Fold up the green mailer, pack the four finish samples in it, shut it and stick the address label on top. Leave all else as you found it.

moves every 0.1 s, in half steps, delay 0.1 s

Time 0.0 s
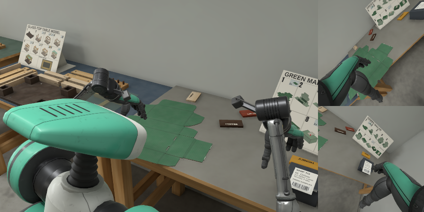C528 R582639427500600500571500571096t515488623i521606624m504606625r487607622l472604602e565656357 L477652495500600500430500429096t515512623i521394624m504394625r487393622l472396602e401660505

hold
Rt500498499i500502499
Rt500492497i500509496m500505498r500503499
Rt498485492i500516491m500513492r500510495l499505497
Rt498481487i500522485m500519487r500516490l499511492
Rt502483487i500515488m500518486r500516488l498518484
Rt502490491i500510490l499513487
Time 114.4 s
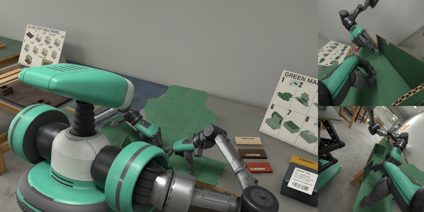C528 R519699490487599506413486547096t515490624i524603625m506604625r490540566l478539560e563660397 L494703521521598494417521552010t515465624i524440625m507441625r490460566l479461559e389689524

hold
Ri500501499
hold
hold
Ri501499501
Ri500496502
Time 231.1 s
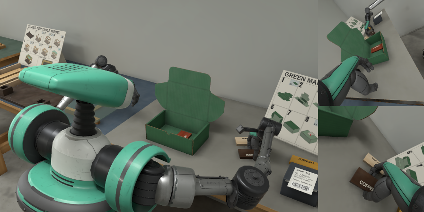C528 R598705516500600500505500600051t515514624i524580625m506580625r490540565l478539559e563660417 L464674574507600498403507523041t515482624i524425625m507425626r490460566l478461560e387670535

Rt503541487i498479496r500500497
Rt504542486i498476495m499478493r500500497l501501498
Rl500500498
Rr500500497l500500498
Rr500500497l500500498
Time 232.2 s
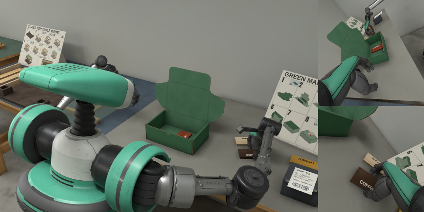C528 R598704516500600500505500600048t515516624i524579625m506579625r491541557l479541552e563659417 L464674574506600498403507523041t515482624i524425625m507425626r490460566l478461560e387670535

R484434499500492500500
R465420500502484500500t504542486i498477495r500502499
R449418502500474500500
R431428502500460500500
R418442504500450500500e500482514
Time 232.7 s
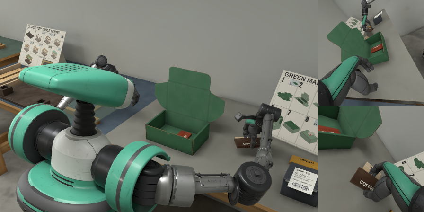C528 R590686517500600500490500600048t515516624i524579625m506579625r490543556l478542551e564655418 L464674574507600498403507523041t515482624i524425625m507425626r490460566l478461560e387670535

R408454505500442502500e499486520
R402462504500438502500e495490528
R399472509498440502500
R399474520500446500500
R399484536500454502500
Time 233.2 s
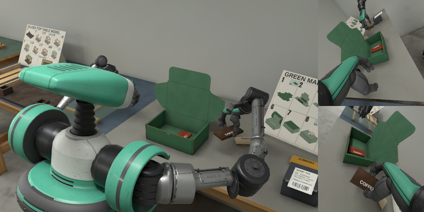C528 R566676519500600500443500582048t515516624i524579625m506579625r490543556l478542551e562652425 L464674574507600498403507523041t515482624i524425625m507425626r490460566l478461560e387670535

R400492550500464502500
R402498565498474502500
R403502571500478500500e465492577
R405504571500480500500e459488576
R409506568500482500500
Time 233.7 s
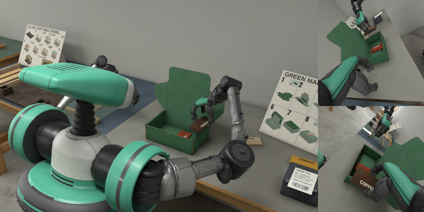C528 R541675534500600500422500563048t515516624i524579625m506579625r490543556l478542551e554651445 L464674574506600498403507523041t515482624i524425625m507425626r490460566l478461560e387670535

R421516560502486500500
R439534547502490500500
R467560529502494500500
R487578514
R497584504
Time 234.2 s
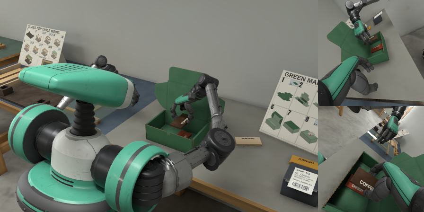C528 R526684546499600500416500555048t515516624i524579625m506579625r490543556l478542551e546655455 L464674574507600498403507523041t515482624i524425625m507425626r490460566l478461560e387670535

R498576502
R498558502e497520495
R500540502e498510498
R500524500
R500518498
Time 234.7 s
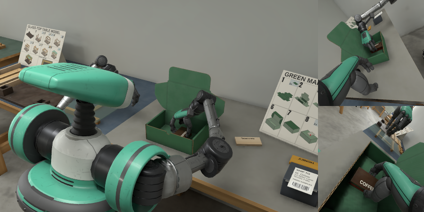C528 R525700547499600500416499555048t515516624i524579625m506579625r490543556l478542551e545661454 L464674574507600498403507523041t515482624i524425625m507425626r490460566l478461560e387670535

R500508498
hold
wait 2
R500500500
hold
hold
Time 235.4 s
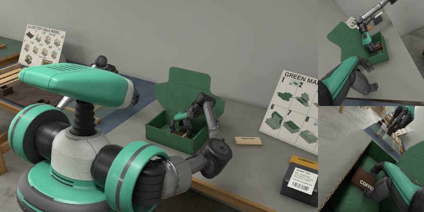C528 R525701547499600500416499555048t515516624i523579625m506579625r490543556l478542551e545661454 L464674574507600498403507523041t515482624i524425625m507425626r490460566l478461560e387670535

hold
R500500500
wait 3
L500486500
L500472500
L500456500
Rt503532491i499482497m500483496 L502448500
